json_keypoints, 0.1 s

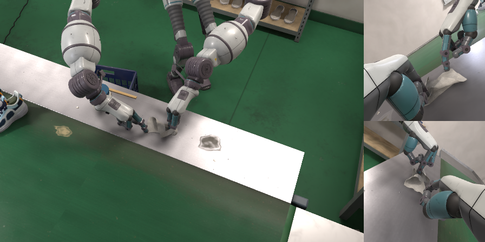R 822 -644 810, 8 7 -99, 72 68 11, 0, tips 44 96 117, 40 136 150, 8 50 80. L 889 -474 822, 24 -25 -94, -65 67 -35, 0, tips 30 -54 100, 26 -59 153, 8 -54 93. Camera 1678 -797 1997, -55 25 -80, 37 93 4
{"right": {"points": [813.3, -652.7, 929.6, 815.2, -650.6, 809.2, 829.6, -636.9, 811.4], "thumb": [44.4, 95.8, 117.0], "index": [40.0, 135.7, 149.5], "middle": [7.7, 50.3, 79.8]}, "left": {"points": [859.9, -443.9, 934.7, 882.0, -467.4, 818.7, 895.0, -480.9, 825.6], "thumb": [29.9, -54.0, 100.0], "index": [25.9, -59.0, 153.4], "middle": [8.3, -54.4, 93.2]}}

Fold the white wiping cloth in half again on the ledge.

{"right": {"points": [813.8, -653.5, 925.3, 814.4, -653.1, 804.9, 828.9, -639.4, 806.7], "thumb": [44.3, 95.7, 116.9], "index": [39.1, 129.4, 152.4], "middle": [7.7, 50.3, 79.7]}, "left": {"points": [863.9, -434.4, 931.8, 885.9, -457.6, 815.7, 898.9, -471.0, 822.6], "thumb": [30.2, -54.9, 100.4], "index": [25.9, -57.5, 152.9], "middle": [8.8, -54.4, 93.1]}}
